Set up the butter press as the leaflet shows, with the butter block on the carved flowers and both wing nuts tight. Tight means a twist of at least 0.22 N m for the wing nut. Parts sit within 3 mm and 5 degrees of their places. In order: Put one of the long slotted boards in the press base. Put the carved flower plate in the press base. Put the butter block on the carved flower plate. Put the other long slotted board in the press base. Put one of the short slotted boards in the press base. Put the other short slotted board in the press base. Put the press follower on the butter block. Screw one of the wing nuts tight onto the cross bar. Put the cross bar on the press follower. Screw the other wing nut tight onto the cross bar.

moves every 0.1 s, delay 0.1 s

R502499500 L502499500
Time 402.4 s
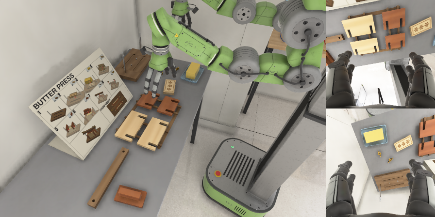C546 R520633519500600500444500417126t518426647i518574647m482574647r482426647e590598497 L498641424501600500557500582126t518574647i518426647m482426647r482574647e568605405

Lt500502499i500498499m500498499r500502499
Lt500510495i500490495m500490495r500510495
L501499500t500519488i500480489m500480489r500520489
Lt500523483i500476484m500476484r500524484
Lt500518485i500481486m500481486r500519486
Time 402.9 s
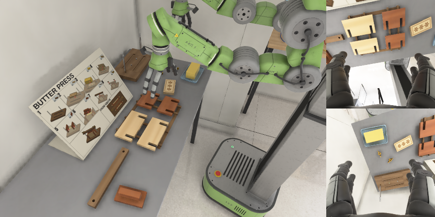C546 R520633519500600500444500417126t518426647i518574647m482574647r482426647e590598497 L498641424501600500557500582126t518592635i518409637m482409637r482591637e567605405

Lt500509491
Lt500503497
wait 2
Rt500503500i500498500m500498500r500502500 L502500500500501500500
R501500500t500510503i500485504m500485504r500515504 L501501499500503500500
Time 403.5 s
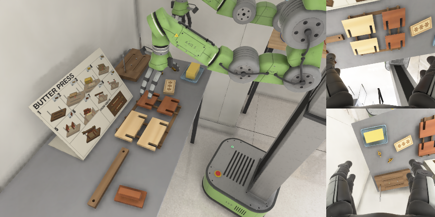C546 R520633519500600500444500417126t518426647i518574647m482574647r482426647e590598497 L498641424501600500557500582126t518601627i518400630m482400630r482600630e568605405

R501501499t500502500i500498500m500498500r500502500 L501502499500505500500
R501502498500499500500t500506501i500491502m500491502r500509502 L500503498500508500500
R501503497t500516502i500475503m500475503r500525503e501499499 L500505497500512501500
R501504497500499500500t500501500i500498500m500498500r500502500e502498499 L500506495500515501500
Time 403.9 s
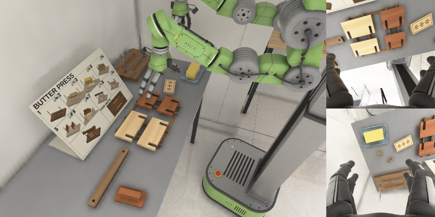C546 R520634518501600500445500417114t518434648i518564649m482564649r482436649e590598497 L498642423501600500564500576126t518601627i518400630m482400630r482600630e567607405

R501505496500498500500t500493498i500510497m500510497r500490497 L500507495500518500500
R500505495 L500507495500519500500
R499505494500498501500 L500507495500518500500
R500507494500498501500e501502497 L500508495500518500500
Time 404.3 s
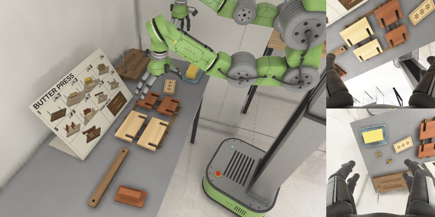C546 R519636516501600500446500416120t518431647i518567648m482567648r482433648e590599496 L497646421500600500582500557126t518601627i518400630m482400630r482600630e567611404

R500509493500497500500 L499508495500518500500
R500509492500497500500 L499508495500518500500e499505499
R499509491500497500500e499503498 L499508495500518500500e499504499
R499511490500497500500e499499498 L500508495500518501500e499506499
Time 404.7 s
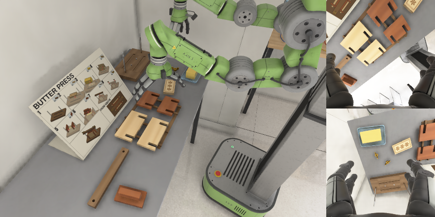C546 R518640513500600500450500413123t518430647i518569647m482569647r482431647e591600494 L496649418501600500594500533126t518601627i518400630m482400630r482600630e566613403

R499512490500496500500 L500507495500519501500e500506499
R499512491500496501500e500502498 L500507495500518500500e499505499
R498512491500496501500e501500498 L500508495500518500500e499505499
R498512491500497501500 L499508496500518500500e499504499
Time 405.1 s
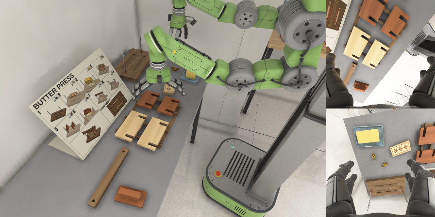C546 R517646509501600500455500411123t518430647i518569647m482569647r482431647e591601492 L496653416500600500600500506126t518601627i518400630m482400630r482600630e566616403

R499512491500497500500e500504498 L500508496500519500500e500504499
R499512491500497500500e499501498 L500507496500518501500e500504499
R499511491500496501500 L500507496500518501500e500503499
R499512491500496501500e501503498 L500507496499518500500e500503499
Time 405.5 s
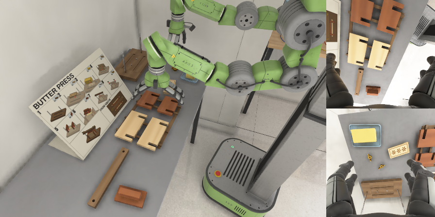C546 R516651505501600500459500409123t518430647i518569647m482569647r482431647e591602490 L495657414500600500598500479126t518601627i518400630m482400630r482600630e567617402

R499513491500496500500 L500508495499519500500e499503499
R498512491500497500500e497500498 L500508495500519500500e500504499
R499512491500497500500 L500509495500518500500
R499510490500496501500 L500508495500518501500
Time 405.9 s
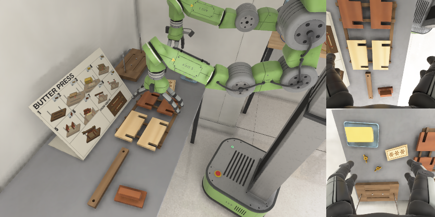C546 R514657501501600500464500407123t518430647i518569647m482569647r482431647e591603488 L494661411500600499588500453126t518601627i518400630m482400630r482600630e567619402

R499511490500496501500 L500508495500518501500
R499511490499497500500 L500507495500518500500
R499511491499497500500 L500507495500518500500
R498512491500496500500 L500508496500518500500
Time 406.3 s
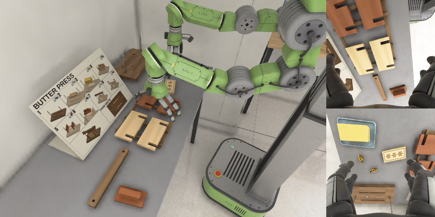C546 R513662497501600499469500405123t518430647i518569647m482569647r482431647e590605487 L493664409500600500572500431126t518601627i518400630m482400630r482600630e566623401

R497511491500496501500 L500508496500518500500
R498511491500496501500 L499507495500519500500
R499511490500497501500 L500507495500519501500
R499511491500497501500 L500508495500518501500
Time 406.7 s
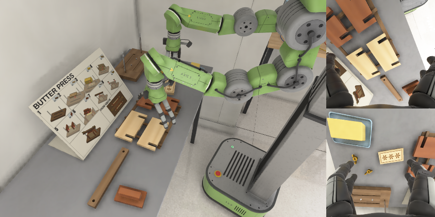C546 R512667493501600500475500403123t518430647i518569647m482569647r482431647e589607485 L491668407500600500551500414126t518601627i518400630m482400630r482600630e566626400

R500511491500496500500 L500508495500518500500
R499511491500496500500 L499507496499518500500
R499511491500497500500 L499507496499518500500
R499511491500497501500 L499507495500518501500
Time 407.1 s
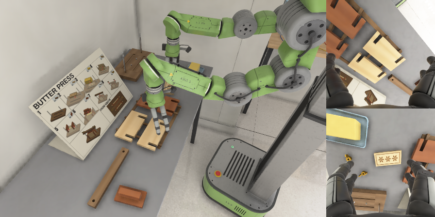C546 R510672489501600500479500402123t518430647i518569647m482569647r482431647e588608483 L490672405500600500526500403126t518601627i518400630m482400630r482600630e565628400

R499509492500497501500 L500508494500518501500
R499507493500497500500 L500508494500518500500
R500507495500498500500 L499508495500518500500
R500507495500498500500 L500509496500518500500
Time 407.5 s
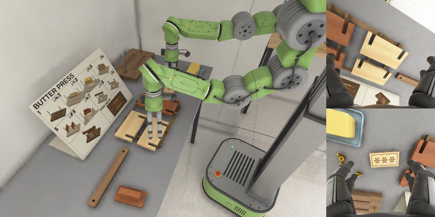C546 R509676485501600500484500401123t518430647i518569647m482569647r482431647e587609482 L489675403499600500499500400126t518601627i518400630m482400630r482600630e565631399

R500506495499498501500 L500508496500518500500
R500504495499498501500 L500507495500518501500
R501504497 L500506495500516501500
R501502497500499500500 L500505496499513500500
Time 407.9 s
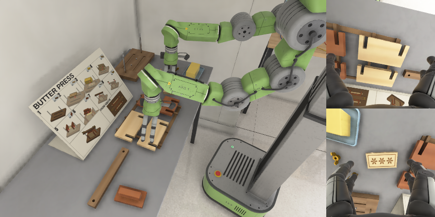C546 R509679483500600499486499401123t518430647i518569647m482569647r482431647e587609481 L488680401499600501472500404126t518601627i518400630m482400630r482600630e565633398

R501502498 L499503498500509500500
L500502499500506501500
R501500500 L501501500500503501500
hold
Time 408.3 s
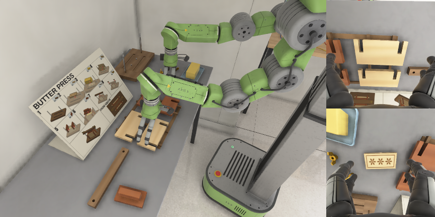C546 R508680482501600499487500401123t518430647i518569647m482569647r482431647e586609481 L487681400499600500460500408126t518601627i518400630m482400630r482600630e565634398

hold
L501499500500500500500
L501499500
hold
R503499500
hold
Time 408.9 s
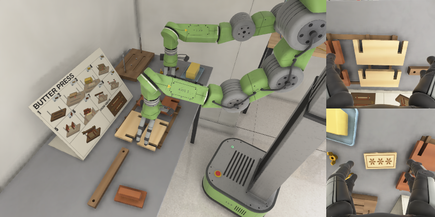C546 R508680482501600499487499401123t518430647i518569647m482569647r482431647e586609481 L487681400499600500460500408126t518601627i518400630m482400630r482600630e564634398

hold
hold
R502500501 L501500500t500496503i500504503m500504503r500496503
R502502501 L501502500t500495504i500506503m500506503r500494503
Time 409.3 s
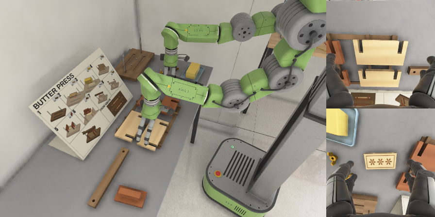C546 R509680482501600499487499401123t518430647i518569647m482569647r482431647e587610481 L488681400499600500460500408126t518601628i518400630m482400630r482600630e564634398

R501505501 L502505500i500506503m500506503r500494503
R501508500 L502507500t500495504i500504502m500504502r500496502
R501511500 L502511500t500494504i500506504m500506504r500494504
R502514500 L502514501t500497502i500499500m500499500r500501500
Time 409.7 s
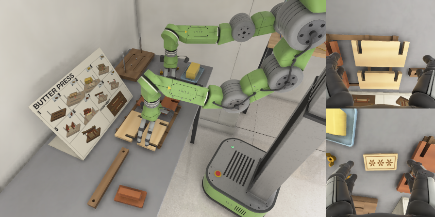C546 R509684482501600499487499401123t518430647i518569647m482569647r482431647e586610481 L488685400499600501460500408126t518594633i518407634m482407634r482593634e565635398

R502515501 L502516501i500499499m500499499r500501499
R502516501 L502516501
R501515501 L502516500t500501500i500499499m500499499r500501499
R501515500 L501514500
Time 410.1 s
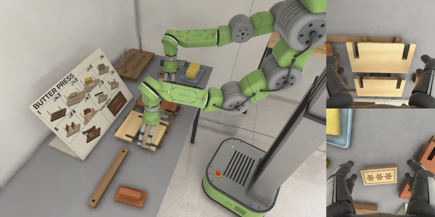C546 R509691483501600499487499401123t518430647i518569647m482569647r482431647e585612481 L488692400500600500460500408126t518593633i518407634m482407634r482593634e566637398

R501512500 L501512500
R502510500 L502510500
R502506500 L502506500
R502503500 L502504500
